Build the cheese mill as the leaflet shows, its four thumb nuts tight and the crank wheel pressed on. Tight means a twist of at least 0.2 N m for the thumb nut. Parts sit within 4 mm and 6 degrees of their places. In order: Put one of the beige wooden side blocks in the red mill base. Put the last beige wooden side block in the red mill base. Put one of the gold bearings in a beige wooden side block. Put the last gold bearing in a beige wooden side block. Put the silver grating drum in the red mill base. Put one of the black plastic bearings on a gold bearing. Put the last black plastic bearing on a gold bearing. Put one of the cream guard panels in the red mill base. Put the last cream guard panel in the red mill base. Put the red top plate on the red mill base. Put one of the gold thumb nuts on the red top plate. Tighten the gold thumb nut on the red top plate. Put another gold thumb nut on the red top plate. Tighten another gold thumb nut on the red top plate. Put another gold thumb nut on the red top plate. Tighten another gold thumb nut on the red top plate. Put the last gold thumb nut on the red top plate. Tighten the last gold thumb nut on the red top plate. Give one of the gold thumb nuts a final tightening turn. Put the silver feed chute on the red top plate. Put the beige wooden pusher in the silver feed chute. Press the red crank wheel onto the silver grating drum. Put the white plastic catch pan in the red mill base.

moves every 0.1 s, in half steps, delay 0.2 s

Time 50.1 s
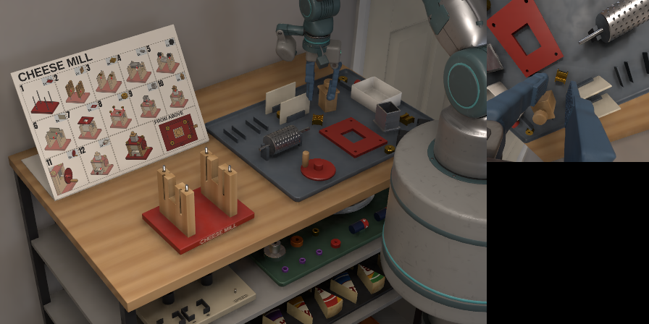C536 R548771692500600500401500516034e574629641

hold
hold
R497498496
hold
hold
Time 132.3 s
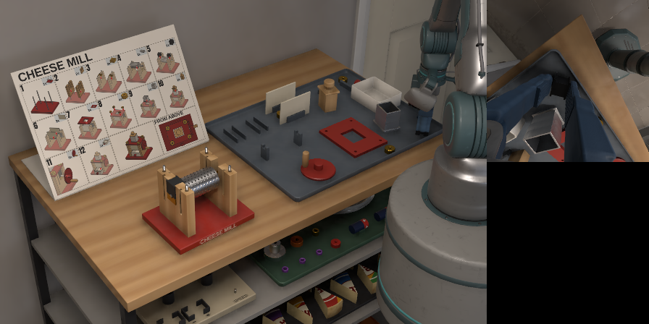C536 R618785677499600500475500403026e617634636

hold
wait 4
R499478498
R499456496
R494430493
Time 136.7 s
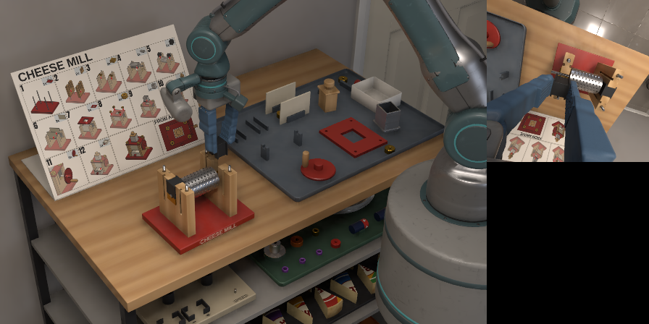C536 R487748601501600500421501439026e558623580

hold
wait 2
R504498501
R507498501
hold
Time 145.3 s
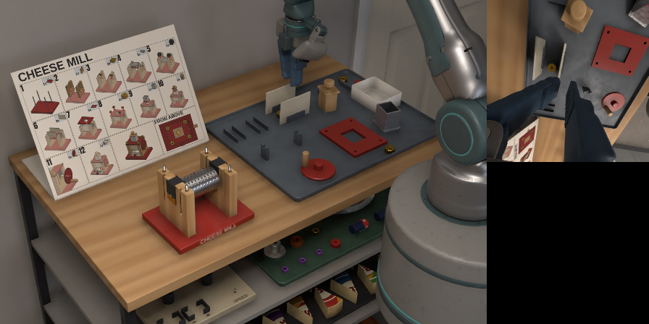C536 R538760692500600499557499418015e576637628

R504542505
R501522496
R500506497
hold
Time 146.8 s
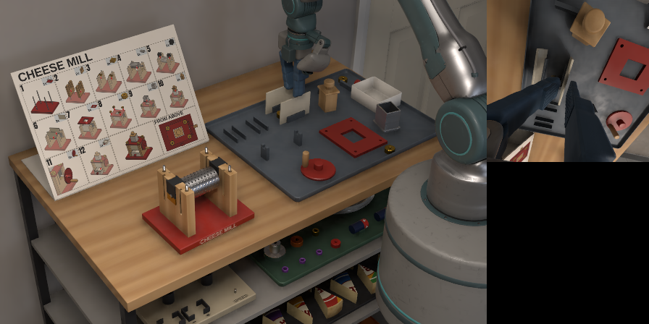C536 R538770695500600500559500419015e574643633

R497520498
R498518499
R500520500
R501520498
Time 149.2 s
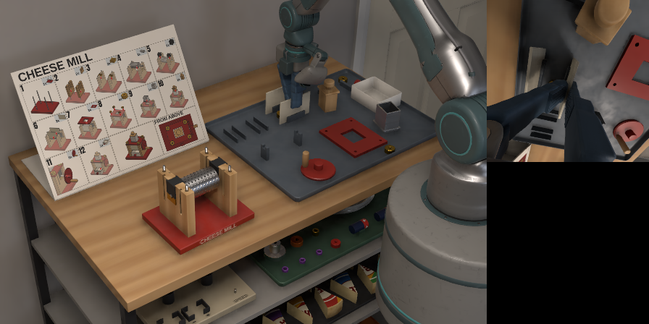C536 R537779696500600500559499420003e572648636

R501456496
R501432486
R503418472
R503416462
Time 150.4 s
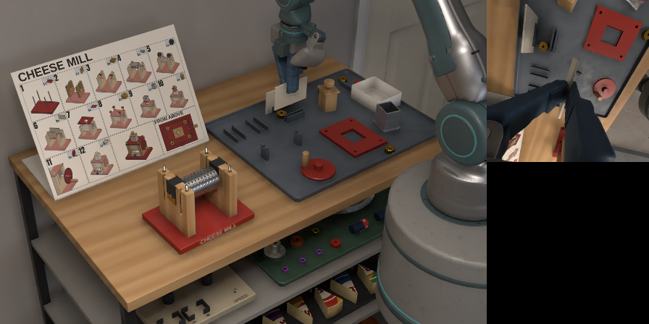C536 R531752668500600500560500420003e576625611

R475474414500498500500
R475476416
R474478418
R475476418
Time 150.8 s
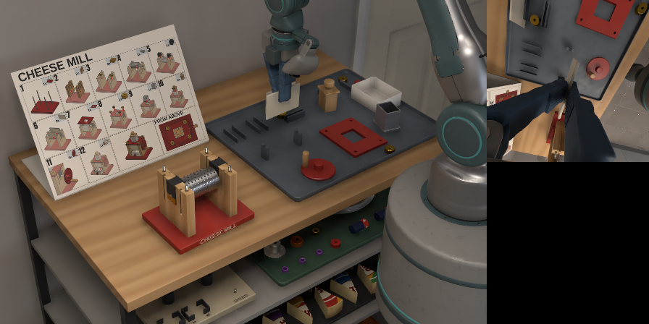C536 R526747650500600501561501420003e577619600

R475474418
R476474419
R476476419
R466480423
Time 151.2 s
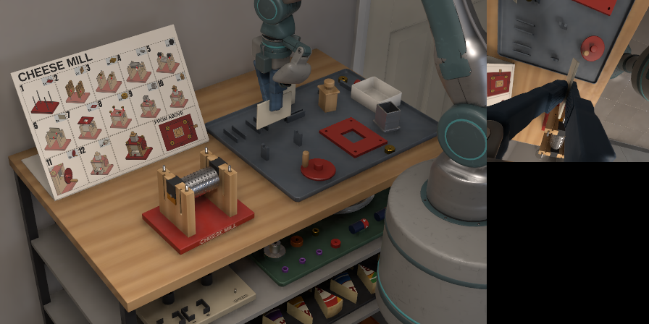C536 R520743633500600501561500420003e578615591

R454484425497498500500
R445488427
R443492430
R441494432
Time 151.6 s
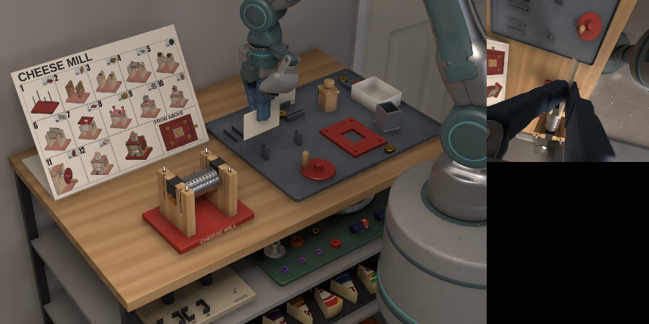C536 R511740617501600500561500421003e576614584

R441496432
R441496432
R441494432
R443494430
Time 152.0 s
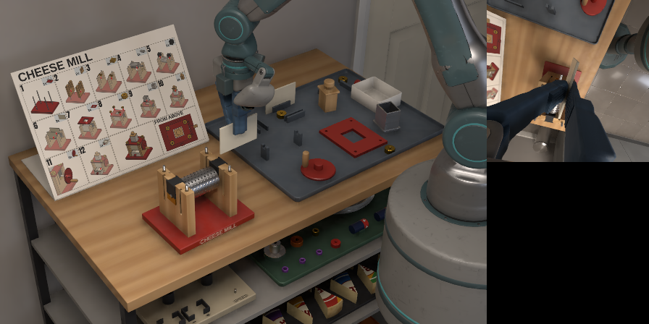C536 R498739603501600500561500421003e569616579

R444498432
R455508450
R468516470
R484510488
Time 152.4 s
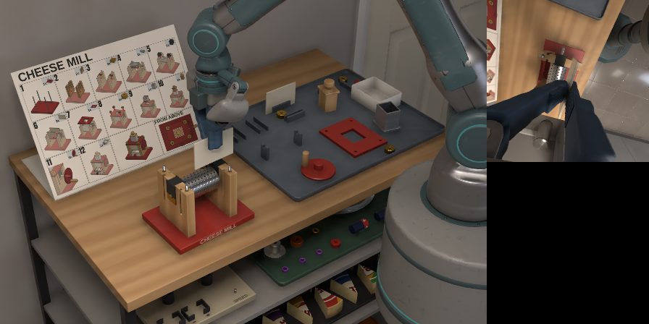C536 R486740590501600500561500421003e562620574

R498502496
hold
hold
hold
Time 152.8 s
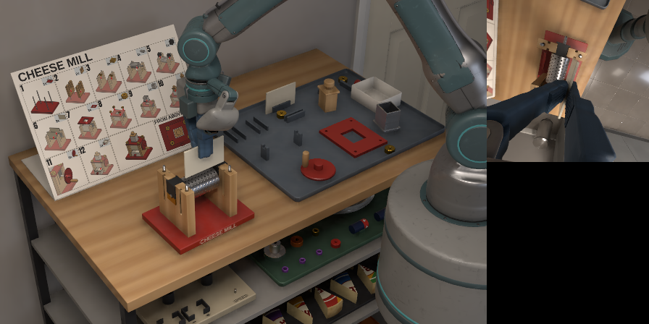C536 R484742589500600500561500421003e560621574

hold
hold
R504496501
hold
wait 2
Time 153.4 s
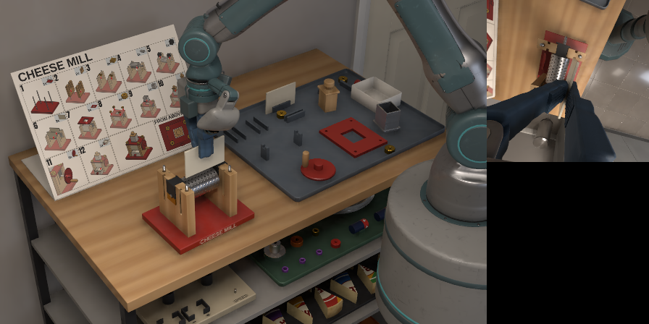C536 R484742589500600500561500421003e560621574

R504500498
R506502499
R504506498
R504508498
R504510498
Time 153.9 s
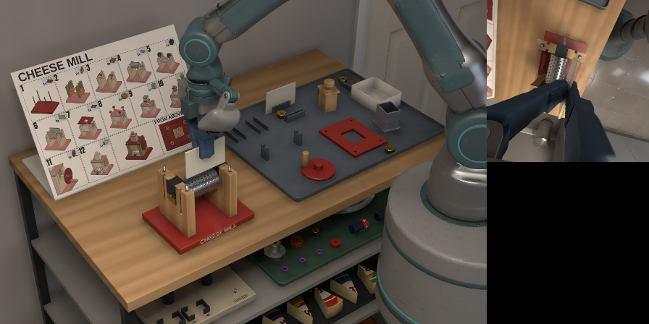C536 R484742589500600500561500421003e560621574

R503508500
R503508500
R504508498
R504506498
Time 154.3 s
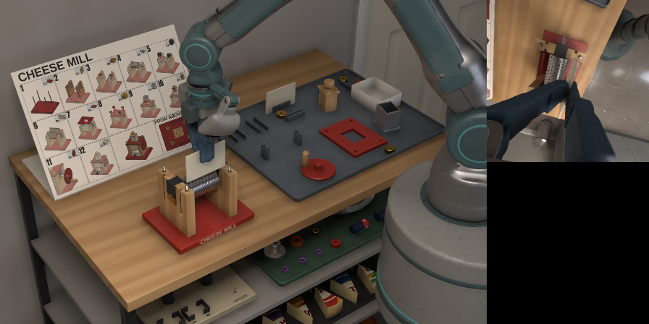C536 R484745589500600500561500421003e558622575

R504502498
hold
hold
hold
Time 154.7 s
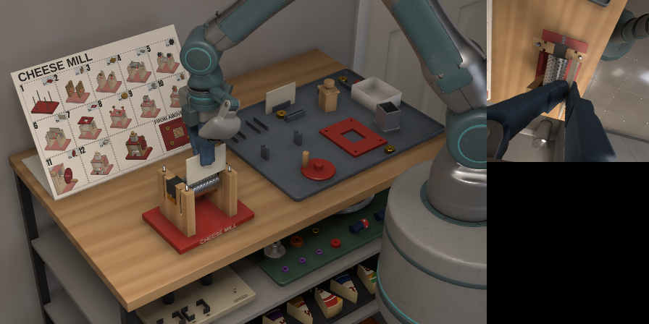C536 R485746588500600500561500421003e558622575

R501500498
R498502499502500501500
hold
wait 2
R504496498
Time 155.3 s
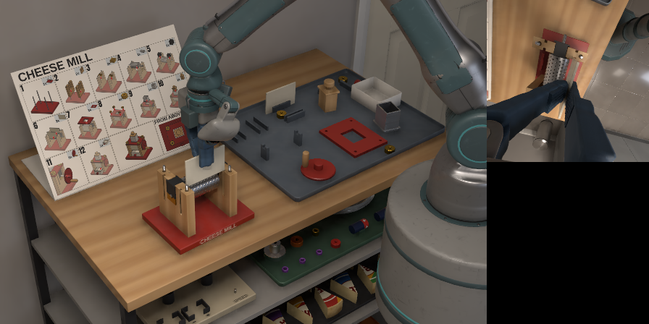C536 R484747588500600500561500421003e557623574

hold
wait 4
R504500498
R504502498
R504504498
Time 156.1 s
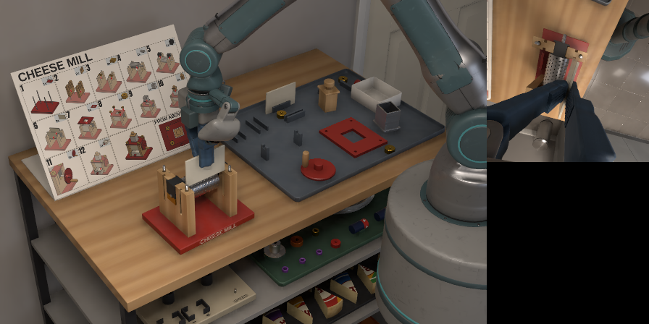C536 R484747588500600500561500421003e557623574

R504506498
R504508498
R504510498
R504510498
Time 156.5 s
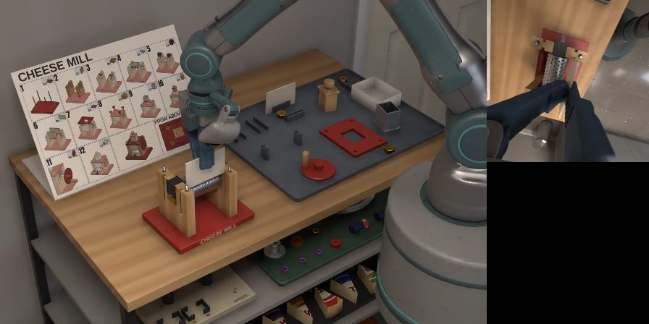C536 R484749588500600501561501421003e557623574

R504510498
R503510500
R503510500
R503510500
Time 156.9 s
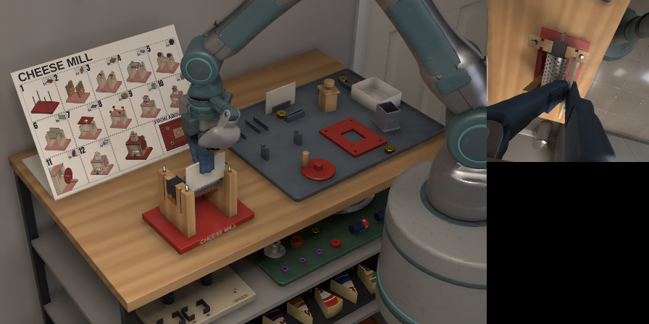C536 R484752588500600501561501421003e555624574

R503508500
R503508500
R503508500
R503510500
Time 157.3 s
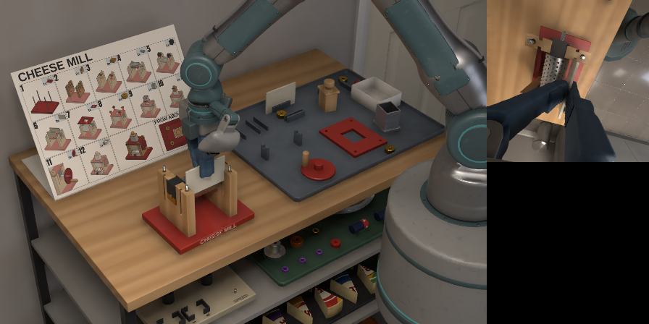C536 R484754588500600500561500421003e554625575

R504510498
R504510498
R504508498
R503508500
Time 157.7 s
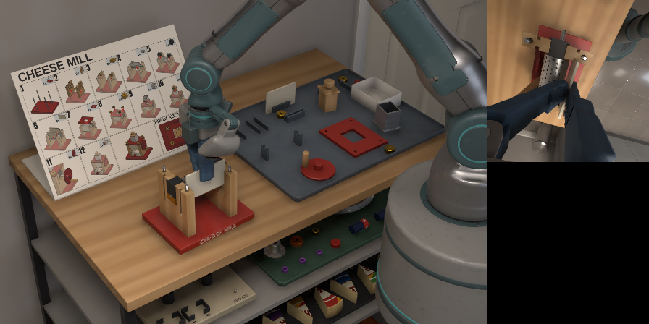C536 R484757588500600500561500421003e553626575

R503508500
R503508500
R503508500
R503508500
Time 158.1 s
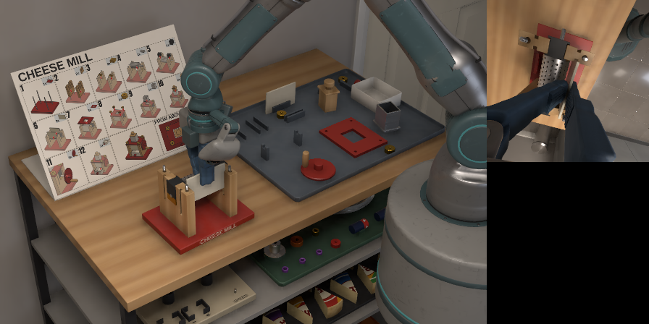C536 R484759588500600500561500421003e551627575

R503506500
R503502500
R503500500
R504500498
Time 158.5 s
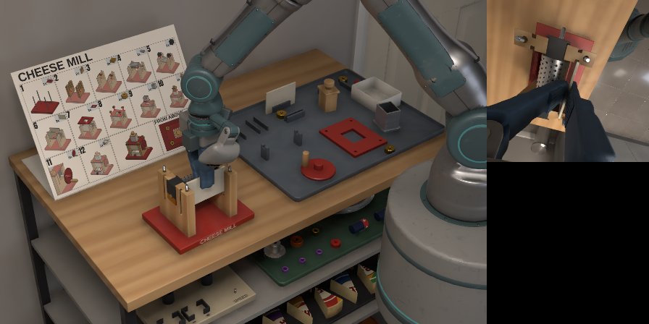C536 R484761588500600500561500421003e550628576

hold
hold
R504498498500500500514
R504498498500500500506
hold
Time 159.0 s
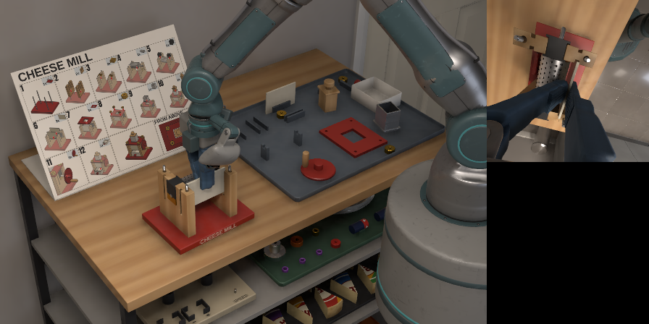C536 R484761588500600500561500421003e550628576

hold
hold
hold
R503496500
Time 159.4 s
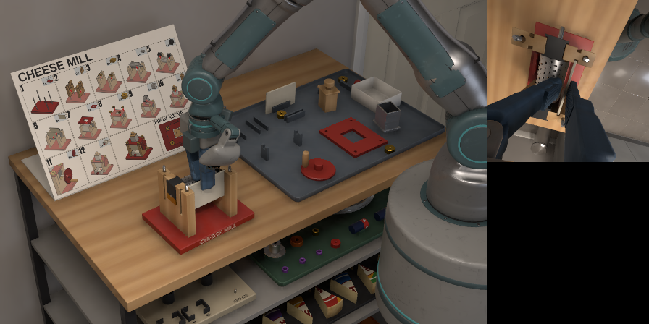C536 R484761588500600500561500421012e550628576

R503494500
R502490497
R504478498
R504462498
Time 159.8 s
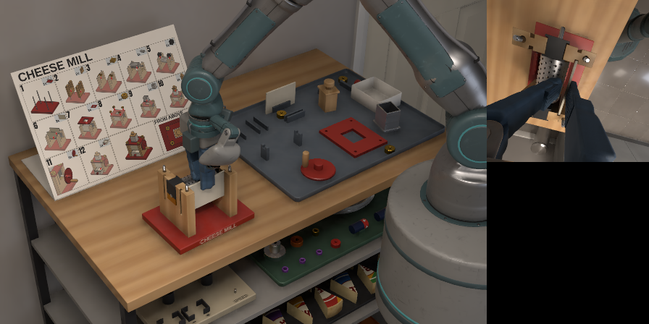C536 R485761588500600500561500421012e550628575

R503452500
R503452500
R503466500
hold
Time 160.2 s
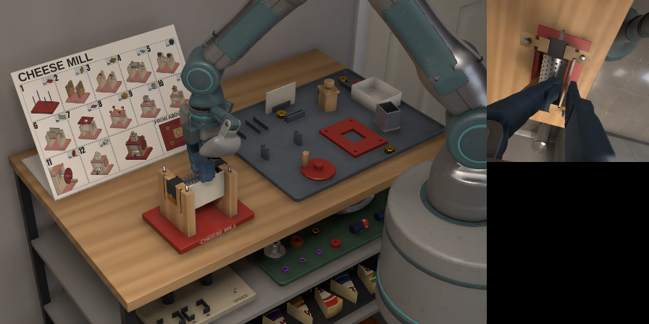C536 R485754587500600500561501421012e555624575

hold
hold
R515496514500500500503
R528492532
